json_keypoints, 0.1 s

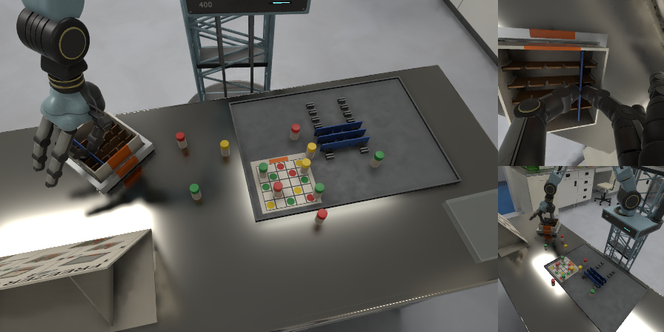R 580 -331 940, 19 -17 -97, 75 -62 25, 0, tips 0 -14 176, 30 106 171, 0 9 177, -30 97 176. Camera 1022 31 1583, -51 2 -86, 4 100 0
{"arm": {"points": [556.7, -310.4, 1056.2, 572.1, -324.3, 937.6, 587.0, -336.7, 942.7], "thumb": [0.0, -13.6, 175.5], "index": [30.3, 106.5, 171.2], "middle": [0.0, 8.8, 177.4], "ring": [-30.3, 97.1, 175.8]}}

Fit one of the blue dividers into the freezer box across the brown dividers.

{"arm": {"points": [556.8, -310.6, 1056.0, 572.1, -324.6, 937.4, 587.1, -336.9, 942.5], "thumb": [0.0, -14.2, 175.2], "index": [30.3, 107.7, 171.1], "middle": [0.0, 9.0, 176.9], "ring": [-30.3, 96.7, 175.9]}}
